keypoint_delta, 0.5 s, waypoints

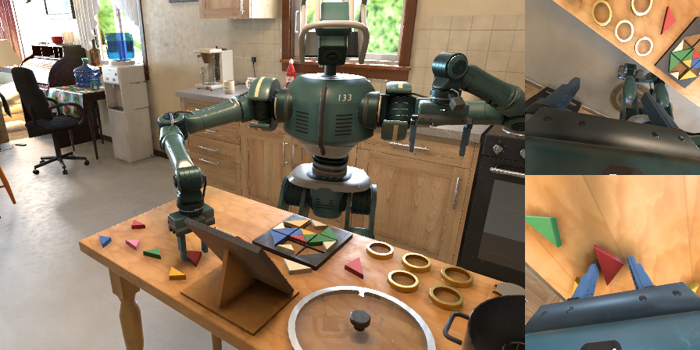R -186 569 907, 0 100 0, 78 0 63, 53. L 447 308 973, 0 100 0, -95 0 31, 110. Base. Camera 590, 0 36 93, 100 1 0

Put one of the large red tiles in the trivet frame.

R500500500503500504495500497
